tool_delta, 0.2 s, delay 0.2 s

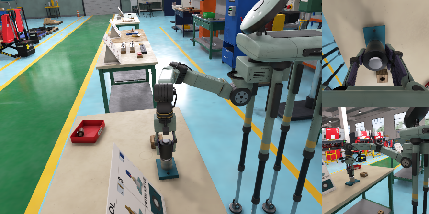R -5 590 830, 0 100 0, -100 0 -3, 50. Base. Camera 702, -2 44 90, 100 4 0

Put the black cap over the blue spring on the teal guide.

R500500501500500615491 B500500500
